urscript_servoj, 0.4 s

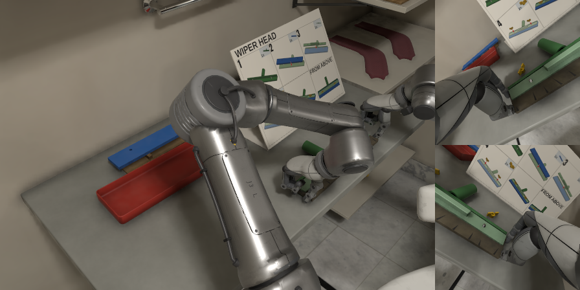R joints 57 62 -35 112 72 -78 26, 672 -247 19, 0 0 -100, 86 51 0, 9, tips 16 32 134, 16 69 136, 7 47 80, -11 44 71. L joints 122 41 -100 115 -93 85 -55, 498 46 19, 0 1 -100, -86 -51 0, 9, tips 15 -32 134, 16 -69 135, 7 -47 81, -11 -44 71. Torso joints 445. Base. Camera -143 410 752, 76 -18 -63, -25 -97 -2
servoj([1.0006, 1.0745, -0.6150, 1.9559, 1.2559, -1.3635, 0.4494]) # right
rq_move(232) # right
set_thumb([0.016, 0.032, 0.134]) # right
set_index([0.016, 0.069, 0.136]) # right
set_middle([0.007, 0.047, 0.080]) # right
set_ring([-0.011, 0.044, 0.071]) # right
servoj([2.1306, 0.7215, -1.7388, 1.9985, -1.6242, 1.4848, -0.9600]) # left
rq_move(232) # left
set_thumb([0.015, -0.032, 0.134]) # left
set_index([0.016, -0.069, 0.135]) # left
set_middle([0.007, -0.047, 0.081]) # left
set_ring([-0.011, -0.044, 0.071]) # left
set_torso([0.445])
set_base([0.000, 0.000, 0.0000])

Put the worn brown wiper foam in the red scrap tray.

servoj([1.0500, 1.0745, -0.6037, 1.9526, 1.2954, -1.4017, 0.4601]) # right
rq_move(233) # right
set_thumb([0.016, 0.032, 0.135]) # right
set_index([0.017, 0.069, 0.135]) # right
set_middle([0.006, 0.047, 0.080]) # right
servoj([2.1623, 0.7493, -1.7128, 1.9787, -1.5862, 1.5048, -1.0097]) # left
rq_move(233) # left
set_thumb([0.016, -0.033, 0.134]) # left
set_index([0.017, -0.068, 0.136]) # left
set_middle([0.007, -0.047, 0.080]) # left
set_ring([-0.011, -0.044, 0.072]) # left
set_base([0.000, 0.000, 0.0001])
